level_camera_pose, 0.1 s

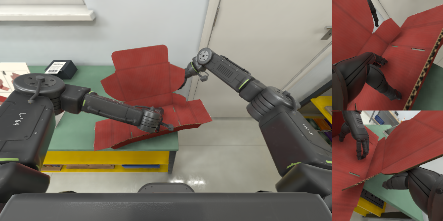R 63 465 477, -7 100 1, -100 -7 6, 71, tips 16 41 102, 20 119 82, 4 129 86, -15 122 82, -34 103 71. L -31 534 315, 0 100 2, -17 2 -99, 81, tips 13 9 103, 18 -89 104, 4 -91 105, -11 -90 102, -24 -88 86. Base. Head 0 54. Camera 1307, 0 81 58, 100 0 0
R516616369493600501400493506071t500500500i500500500m500500500r500500500l500500500 L492633329500600502483502401081t500500500i500500500m500500500r500500500l500500500 B500500500 E500500

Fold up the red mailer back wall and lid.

R516614366496600500400496503071t499500500i504502498m500499501 L492635328500600500483500402072t500498500m501519503
